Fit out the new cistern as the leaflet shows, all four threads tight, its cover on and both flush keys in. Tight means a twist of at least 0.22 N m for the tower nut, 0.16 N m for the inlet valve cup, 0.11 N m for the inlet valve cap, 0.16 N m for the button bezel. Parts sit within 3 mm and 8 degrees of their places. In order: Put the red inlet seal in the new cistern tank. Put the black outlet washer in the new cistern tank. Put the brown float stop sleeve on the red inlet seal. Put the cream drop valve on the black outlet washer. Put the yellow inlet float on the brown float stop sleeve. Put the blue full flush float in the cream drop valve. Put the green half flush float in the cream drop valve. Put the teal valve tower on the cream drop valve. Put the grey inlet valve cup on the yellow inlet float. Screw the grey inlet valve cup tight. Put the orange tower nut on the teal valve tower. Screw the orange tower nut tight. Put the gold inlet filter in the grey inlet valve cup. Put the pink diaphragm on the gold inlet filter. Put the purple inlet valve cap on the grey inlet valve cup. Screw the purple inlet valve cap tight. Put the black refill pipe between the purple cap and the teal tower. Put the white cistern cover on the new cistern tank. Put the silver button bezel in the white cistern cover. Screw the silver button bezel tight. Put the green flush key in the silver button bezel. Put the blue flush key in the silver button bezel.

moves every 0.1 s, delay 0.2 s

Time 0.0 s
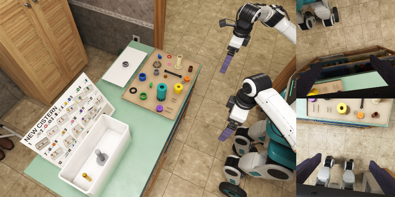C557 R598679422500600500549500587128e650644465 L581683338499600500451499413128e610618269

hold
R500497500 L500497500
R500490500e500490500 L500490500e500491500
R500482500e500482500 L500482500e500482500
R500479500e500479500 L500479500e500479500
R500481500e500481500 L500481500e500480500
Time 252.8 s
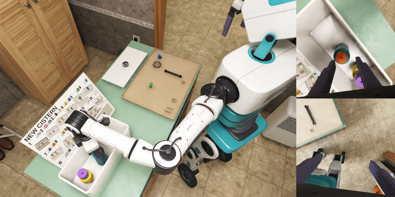C557 R615671473500600500584500554128e684628489 L447710326499600499552500414055e515650294

L531500546501509499500
L531500546501509499500
L530501546501509499500e488507509
L530502546501509499500
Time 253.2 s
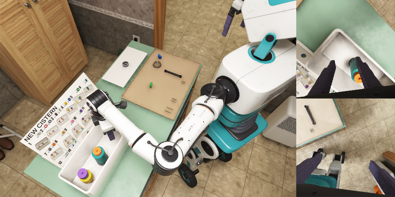C557 R615671473500600500584500554128e684628489 L461709346499600499539500408055e514649295

L530502545500509499500
L530505544500509499500
L529509544501509499500
L529512544501509499500
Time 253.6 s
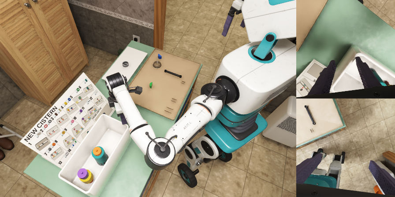C557 R615671473500600500584500554128e684627489 L474710366499600499526499403055e507652301

L529513543500509499500
L529514543500509499500
L529514543501509499500
L529514543501508500500
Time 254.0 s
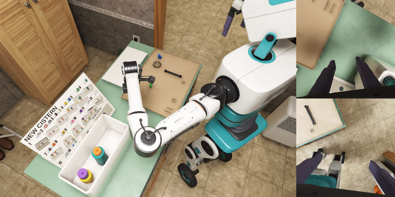C557 R615671473500600500584500554128e684627489 L487715386500600499512499401055e496656315

L528513543501508500500
L528514542500509500500
L528514542500509500500
L529514543501509500500
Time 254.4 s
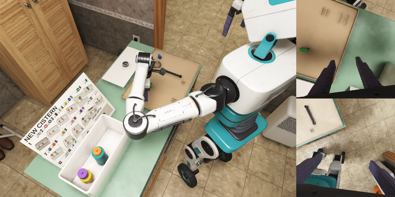C557 R615671473500600500584500554128e684627489 L499722405500600499499499400055e488663335

L529514543501508500500e496512550
L528514543501508500500
L528513543501509500500
L528514543501509499500
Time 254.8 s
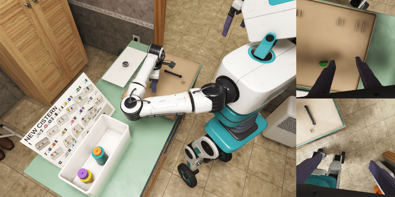C557 R615671473500600500584500554128e684628489 L512728425500600499486499401055e486669358

L528514543501509500500
L529513543501509500500
L529513543501509500500
L528514543501508500500
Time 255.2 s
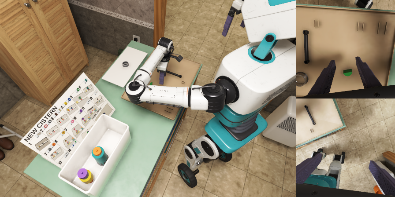C557 R615671473500600500584500554128e684628489 L525734444500600499472499404055e491674381

L527514543501508500500
L524512538501508500500
L519509530501506500500
L512505519502504500500
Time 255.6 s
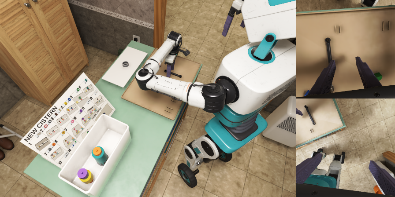C557 R615671473500600500584500554128e684628489 L538741463500600499460499408055e502677400

L504502508
hold
hold
L500500500
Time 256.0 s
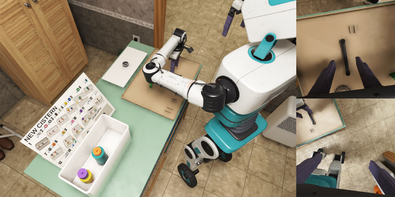C557 R615671473500600500584500554128e684628489 L542743470500600500455500411055e506677404

L500506500500500500481
L500517500500499500500
L499523501
L499523501
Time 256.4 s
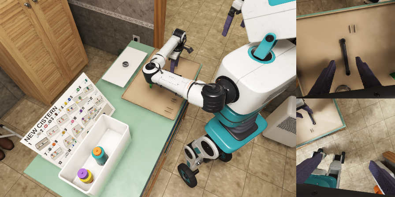C557 R615671473500600500584500554128e684628489 L542745470500600500455500411053e506679404

L500520500
L500515500
L500509500
L500504500
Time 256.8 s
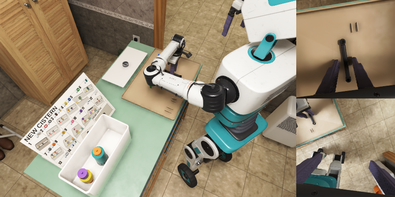C557 R615671473500600500584500554128e684628489 L542755470500600500456500410036e507683403

hold
hold
hold
L500499500500500500465
hold
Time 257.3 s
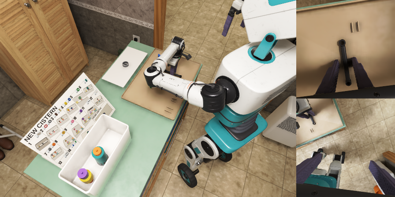C557 R615671473500600500584500554128e684628489 L542756470500600500456500410036e508683403

L500500500
hold
hold
hold
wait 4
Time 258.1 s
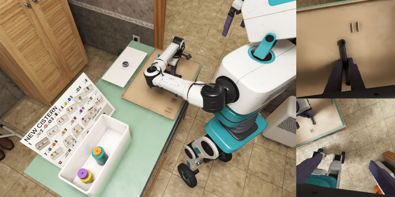C557 R615671473500600500584500554128e684628489 L542756470500600500456500410011e508683403

L499493499
L497482496500499500500
L491475486500495500500
L483475471500491500500
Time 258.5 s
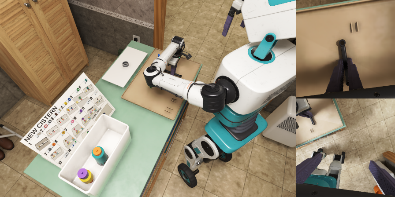C557 R615671473500600500584500554128e684628489 L541752469500600500457500410011e506682403

L477477460499489499500
L474480456499488499500
L474483455499488500500
L474483456499487500500
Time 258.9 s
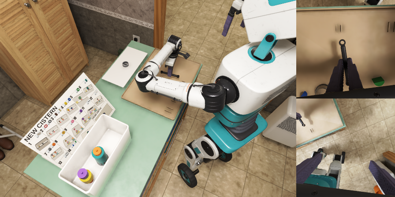C557 R615671473500600500584500554128e684628489 L530741451500600501474501404011e495678387

L473483455498487500500
L473483455498487500500
L473483456499487499500
L473483455499488499500
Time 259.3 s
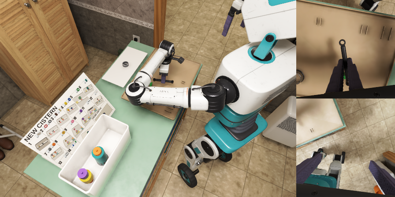C557 R615671473500600500584500554128e684628489 L520734434500600501491501400011e487673366

L474483455499488500500
L474483456499487500500
L473483456499487500500
L473483455499487500500
